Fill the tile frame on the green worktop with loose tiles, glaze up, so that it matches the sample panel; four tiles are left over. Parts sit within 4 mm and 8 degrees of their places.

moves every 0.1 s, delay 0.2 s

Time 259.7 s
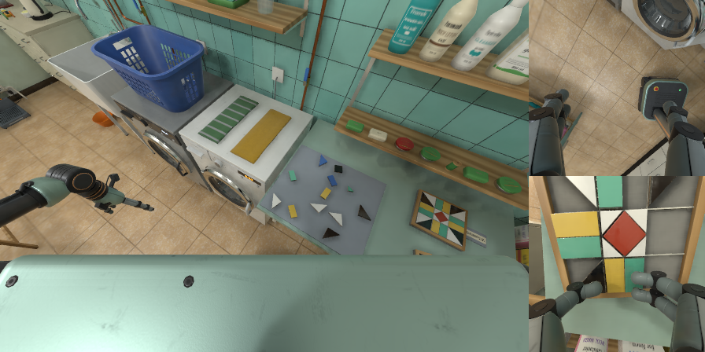C560 R682690242502600500531499595035t500473629i512525631m488526631e631575224 L372661312496600500600504499126t500575645i512426647m488426647e360566242

hold
R497499505500501500500i500501500
R493498512500502500500
R486497523500504500500
R479498533500506500500
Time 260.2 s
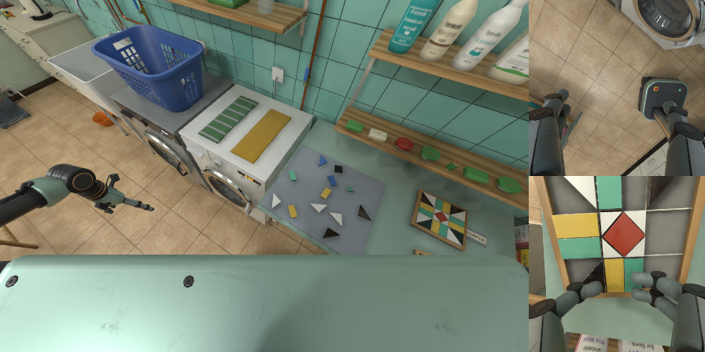C560 R681689243502600500532500595035t500473629i512525631m488526631e632573224 L372661312496600500600504499126t500575645i512426647m488426647e360566242

R474498541500507500500
R472499544500508500500
R470499545500508500500
R468500546501509500500
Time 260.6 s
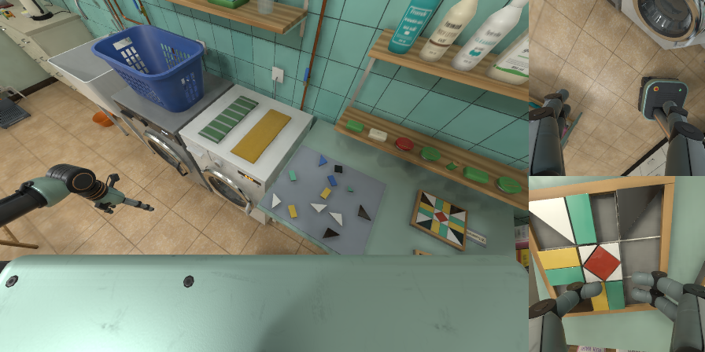C560 R674689255502600500539500592035t500473629i512526631m488526631e634568229 L372661312496600500600504499126t500575645i512426647m488426647e360566242

R467499544501509500500
R467499543500509501500
R466498543500509501500
R466498542501508500500
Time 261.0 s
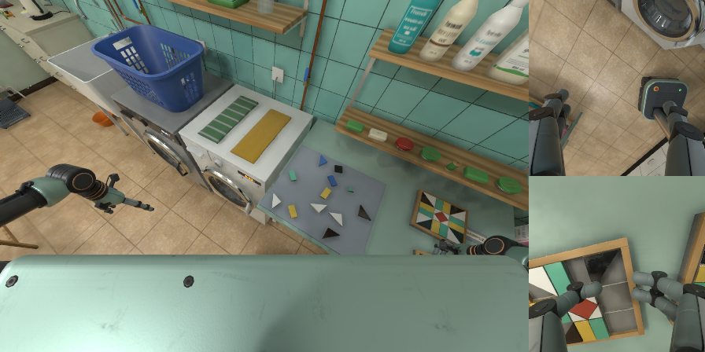C560 R661689274502600500549499587035t500473629i512526631m488526631e635568232 L372661312496600500600504499126t500575645i512426647m488426647e360566242

R464499542501508500500
R463500543500509500500
R462500542500509500500
R462500541500509500500
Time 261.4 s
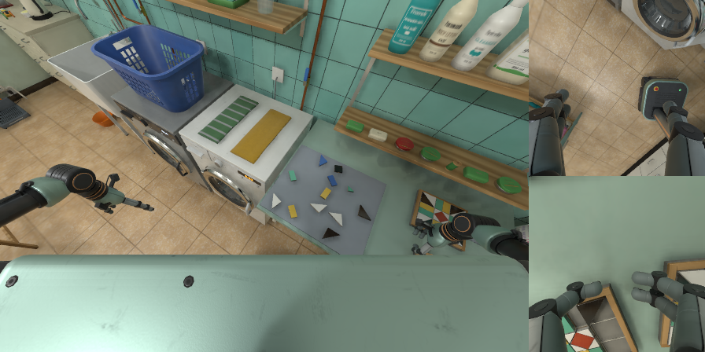C560 R648688292502600500559499581035t500473629i512526631m488526631e631579232 L372661312496600500600504499126t500575645i512426647m488426647e360566242

R462500538500509500500
R461500537500509500500
R461500535500508499500
R459500536501508500500
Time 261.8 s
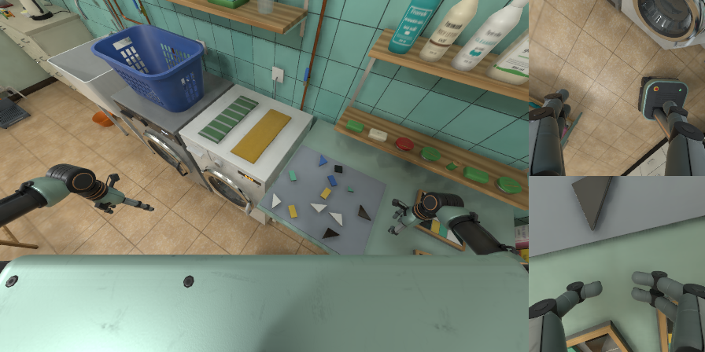C560 R632689309501600499569500572035t500473629i512526631m488526631e622598236 L372661312496600500600504499126t500575645i512426647m488426647e360566242

R460499535501509500500
R459499534500509500500
R456500533500509500500
R455501532500508500500
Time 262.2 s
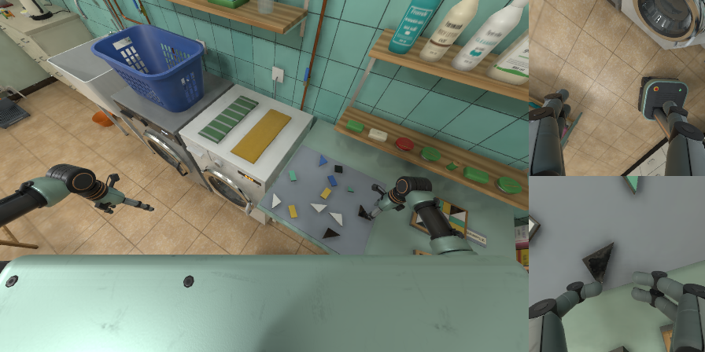C560 R616689324501600499577499563035t500473629i512526631m488526631e609612245 L372661312496600500600504499126t500575645i512426647m488426647e360566242

R455501531500508500500
R455500530500508500500
R455500529500509500500
R454499529500509500500
